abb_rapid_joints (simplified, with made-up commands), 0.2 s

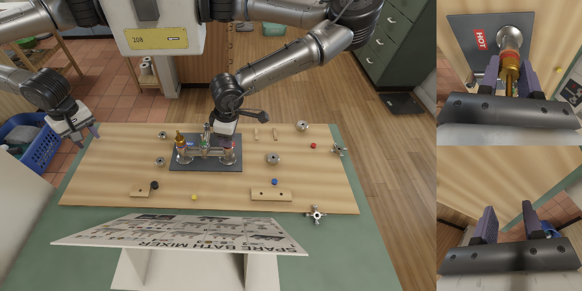R joints 93 46 -102 124 -94 81 -151, 417 -177 1019, 0 0 -100, 76 -65 0, 40. L joints 100 55 -119 130 81 -71 151, 386 240 978, 0 0 -100, 97 -23 0, 31. Torso joints 379. Base. Camera 816 253 1485, -62 -6 -78, -4 100 -5
T_ROB_R: MoveAbsJ [93.1,46.4,-102.0,124.4,-93.6,80.7,-151.4], v10, fine, tool0;
T_ROB_R: g_MoveTo 39.8;
T_ROB_L: MoveAbsJ [100.0,55.1,-118.9,129.7,81.0,-70.8,151.5], v10, fine, tool0;
T_ROB_L: g_MoveTo 31.2;
Set_torso [379.4];
Set_base [0.0,0.0,0.0];

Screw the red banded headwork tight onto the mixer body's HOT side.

T_ROB_R: MoveAbsJ [92.6,46.4,-102.3,124.3,-94.3,80.3,-151.4], v20, fine, tool0;
T_ROB_L: MoveAbsJ [99.2,54.7,-119.7,129.3,79.8,-69.8,135.3], v20, fine, tool0;
T_ROB_L: g_MoveTo 26.8;
Set_torso [385.3];
Set_base [-0.1,0.0,0.0];
